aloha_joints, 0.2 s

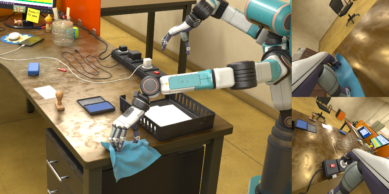R joints 127 14 -82 102 -105 97 -93, 547 80 171, 0 0 -100, 100 0 0, 93, tips 15 -10 122, 21 103 119, 4 105 123, -13 105 119, -28 101 98. L joints -32 111 31 64 80 -54 40, 582 705 15, -13 12 -98, -71 -71 1, 66, tips 15 -8 121, 21 -90 123, 4 -87 123, -12 -84 119, -28 -85 106. Torso joints 144. Camera 171 2119 858, 22 -89 -41, -96 -26 5
[-0.560, 1.937, 0.535, 1.111, 1.399, -0.939, 0.696, 0.71, 0.015, -0.008, 0.121, 0.021, -0.090, 0.123, 0.004, -0.087, 0.123, -0.012, -0.084, 0.119, -0.028, -0.085, 0.106, 2.220, 0.238, -1.433, 1.784, -1.826, 1.695, -1.631, 1.00, 0.015, -0.010, 0.122, 0.021, 0.103, 0.119, 0.004, 0.105, 0.123, -0.013, 0.105, 0.119, -0.028, 0.101, 0.098, 0.144]

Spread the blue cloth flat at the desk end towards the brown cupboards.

[-0.574, 1.942, 0.535, 1.105, 1.405, -0.933, 0.695, 0.71, 0.015, -0.007, 0.122, 0.021, -0.090, 0.123, 0.004, -0.087, 0.123, -0.013, -0.084, 0.119, -0.028, -0.085, 0.106, 2.220, 0.240, -1.434, 1.784, -1.826, 1.696, -1.631, 1.00, 0.015, -0.010, 0.122, 0.021, 0.103, 0.119, 0.004, 0.105, 0.123, -0.013, 0.105, 0.119, -0.028, 0.101, 0.098, 0.143]
